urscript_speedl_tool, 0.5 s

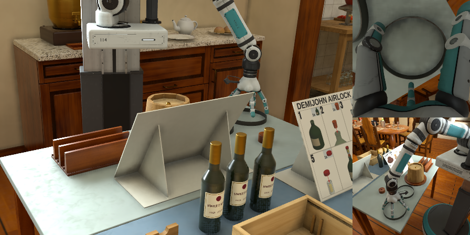R 334 578 1683, -1 100 -1, 93 1 38, 158, tips 0 -89 147, 111 -36 131, 53 73 147, -53 73 147, -111 -36 131. Base. Camera 624, 1 35 94, 100 -4 0

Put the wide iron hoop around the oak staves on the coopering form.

speedl(in_tool([0.001, 0.001, 0.003, 0.00, 0.00, 0.00]), a=5)
rq_move(0)
set_thumb([0.000, -0.010, -0.004])
set_index([0.000, 0.000, 0.000])
set_middle([0.004, 0.008, -0.004])
set_ring([-0.006, 0.008, -0.004])
set_little([0.001, 0.000, 0.003])
set_base([0.000, 0.000, 0.000])
